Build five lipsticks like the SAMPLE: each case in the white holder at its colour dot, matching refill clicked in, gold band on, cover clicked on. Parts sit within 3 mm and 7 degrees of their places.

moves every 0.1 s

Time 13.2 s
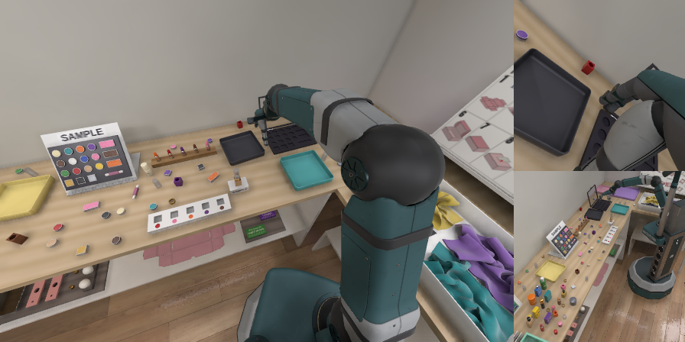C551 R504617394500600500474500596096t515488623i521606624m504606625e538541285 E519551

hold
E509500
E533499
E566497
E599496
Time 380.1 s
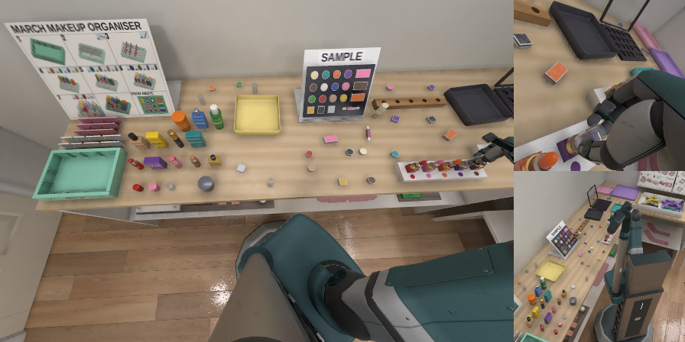C569 R672628309505600503582495557020t516530624i522565625m504565624e584536245 E552569

Ri499507500m500508501
Rm500504501
hold
Rt499499500
hold
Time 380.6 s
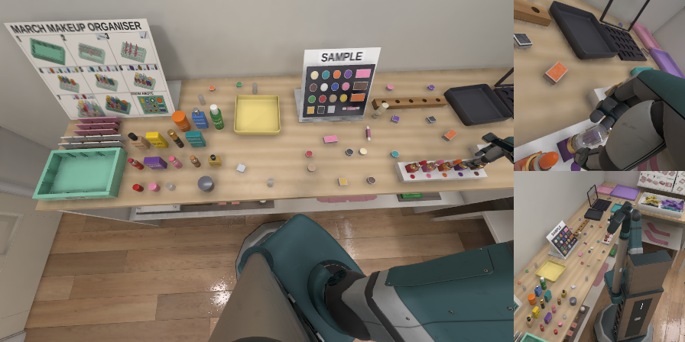C569 R672628309505600503582495557035t515521624i521572625m504572625e584536245 E552569

hold
R500496500t500499500i500501500m500501500
R499492500
R499488500
R498484500
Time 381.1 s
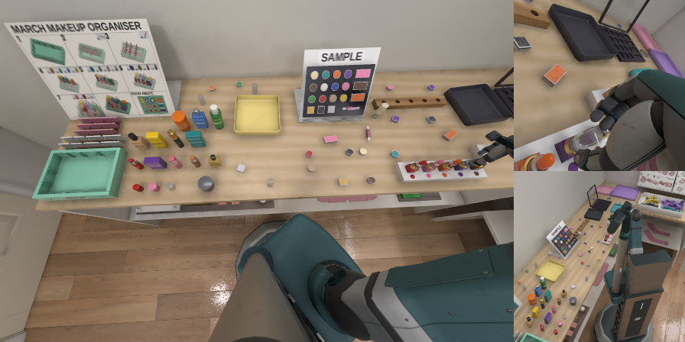C569 R672626309505600503582495557037t515521624i521573625m504573625e582535244 E552569

R495483500500499500500
R489484501
R480488503500497500500
R472494504499496501500
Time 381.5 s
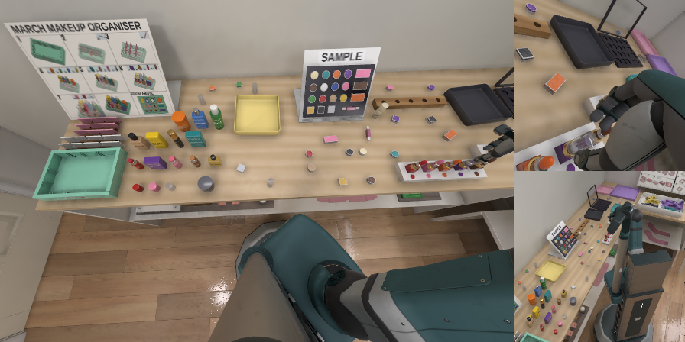C569 R667619310505600503581494559037t515521624i521573625m504573625e578533241 E552569

R467498505499495501500
R464500506500495501500
R460500507500494501500
R456500508500493501500
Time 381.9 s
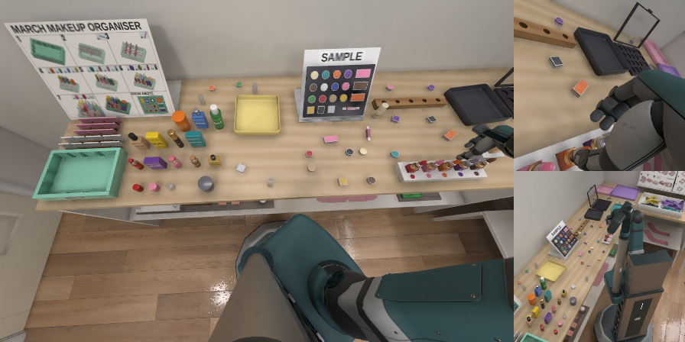C569 R652619312504600503576495565037t515521624i521573625m504573625e570529238 E552569

R451501509500492501500
R448502509499491501500
R447500510499490501500
R446498511500490501500
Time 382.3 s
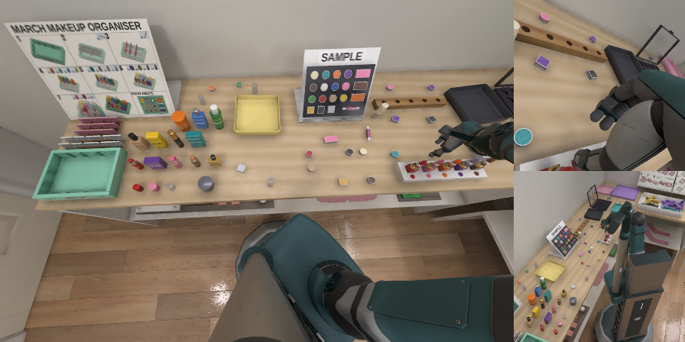C569 R632619315503600502567496574037t515521624i521573625m504573625e560527233 E552569

R445498510500490501500
R445499509499489501500
R446501509499488501500
R447501510499488501500
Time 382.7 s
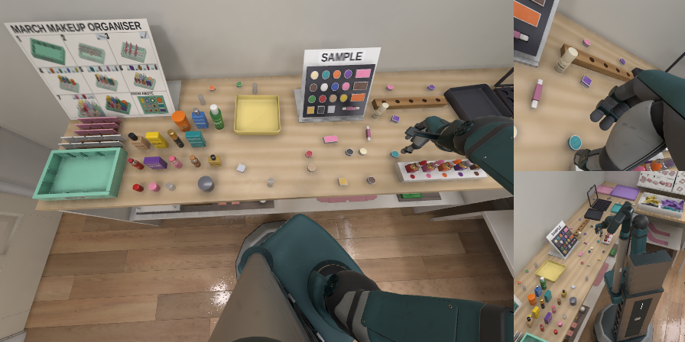C569 R610619319503600502555497584037t515521624i521573625m504573625e553525227 E552569

R446500510500488501500
R444500510500487501500
R443500509499487501500
R443500510499486501500
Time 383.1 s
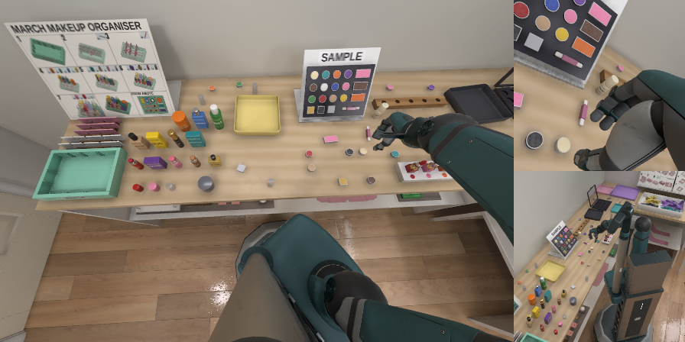C569 R589619322502600502539498592037t515521624i521573625m504573625e549525222 E552569

R442500511500486501500
R443500513500486501500
R444501515499486501500
R445501516499486501500
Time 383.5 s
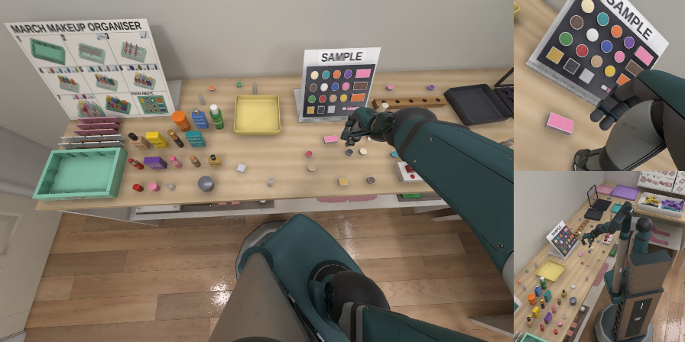C569 R567619326501600501519499598037t515521624i521573625m504573625e548525221 E552569

R446501517500486501500
R447501518500487501500
R447500523500488501500
R447498527500488501500
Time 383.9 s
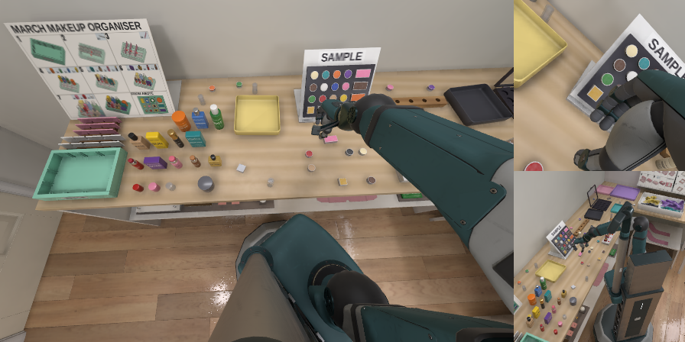C569 R546619334501600501501499600037t515521624i521573625m504573625e548525227 E552569

R449498531500489501500
R452499534500490501500
R455499536500492501500
R459499538500493501500
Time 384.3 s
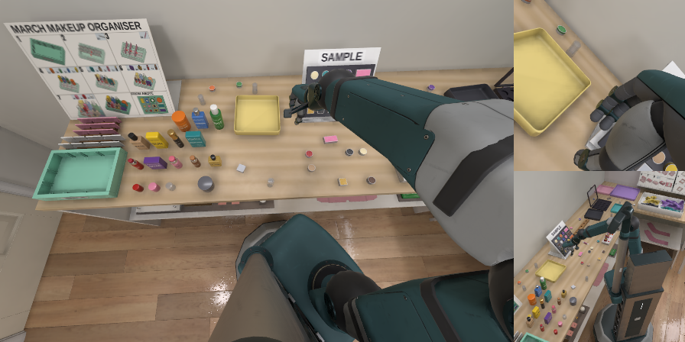C569 R528619347500600500486500599037t515521624i521573625m504573625e546527241 E552569

R463499541501494501500
R466500545501495500500
R470500546501496500500
R473500546501497500500
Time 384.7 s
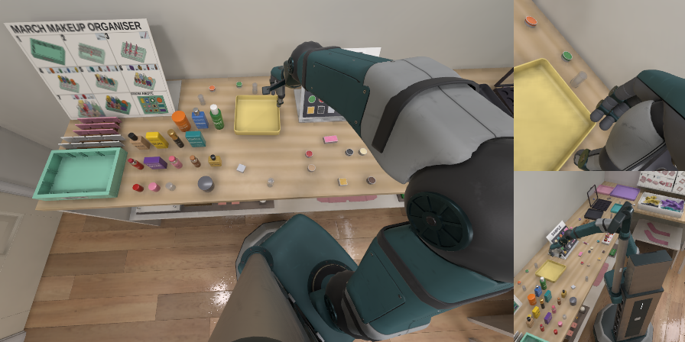C569 R514619365501600499479501598037t515521624i521573625m504573625e541534257 E552569

R475500547501498501500
R475500548501498501500
R475501546
R477502542501498500500
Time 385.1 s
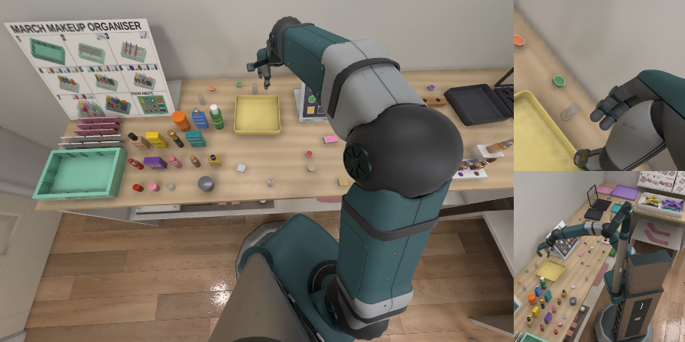C569 R504619384500600499476501597037t515521624i521573625m504573625e535545274 E552569

R481509538
R484517533501499500500
R489525524
R493528515
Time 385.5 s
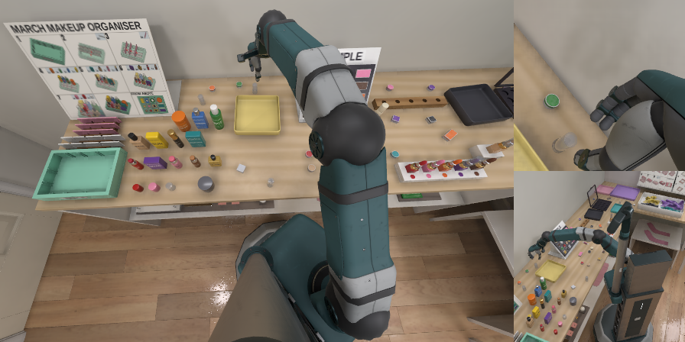C569 R497625398500600499474501597037t515521624i521573625m504573625e531559286 E552569

R497527507
R499525502
R500521499
R501518499
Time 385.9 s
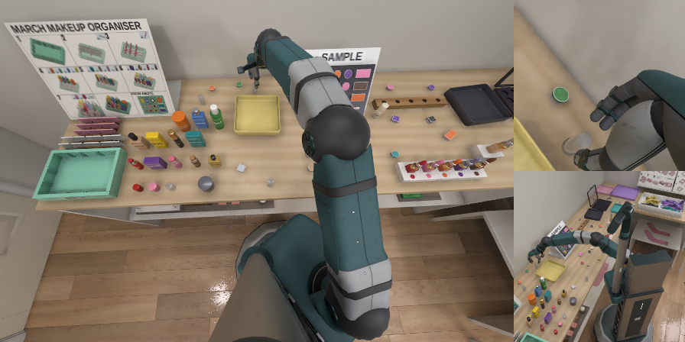C569 R496635399500600500474500597037t515521624i521573625m504573625e530563289 E552569

R501514500
R501511500500500500500
R500507499
R500504499
